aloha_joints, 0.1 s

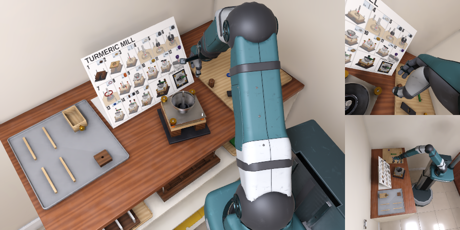R joints 105 41 99 3 0, -93 -605 201, 0 -1 -100, -27 -96 1, 35, tips 15 22 124, 24 72 125, 6 72 125. Torso joints 861. Base. Camera 318 166 1029, -23 -57 -78, -92 39 -1
[1.840, 0.718, 1.722, 0.049, 0.002, 0.36, 0.015, 0.022, 0.124, 0.024, 0.072, 0.125, 0.006, 0.072, 0.125, 0.861, 0.000, 0.000, 0.000]

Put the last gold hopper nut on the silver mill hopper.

[1.843, 0.720, 1.718, 0.051, 0.001, 0.37, 0.015, 0.022, 0.124, 0.024, 0.072, 0.126, 0.007, 0.072, 0.125, 0.861, 0.000, 0.000, -0.101]
